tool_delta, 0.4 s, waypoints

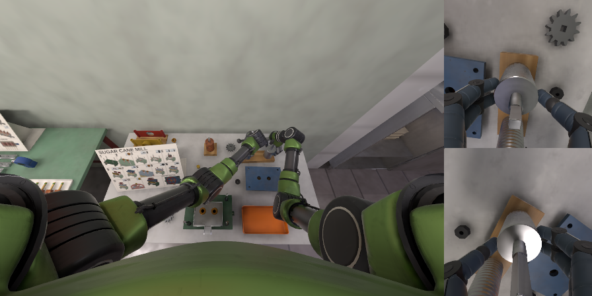R 309 837 473, 0 100 0, 59 0 -80, 48, tips 0 -32 145, 12 33 146, -12 33 146. L 168 836 470, 0 100 -1, -4 1 100, 49, tips 0 32 145, 12 -33 146, -12 -34 146. Base. Head 0 60. Camera 954, 0 87 50, 100 0 0

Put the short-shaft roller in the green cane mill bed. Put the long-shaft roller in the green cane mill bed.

R500500491500500500485t500534486i500472492m500473492 L499500491500500500485t500466487i500529491m500530491 B500500500 E500500
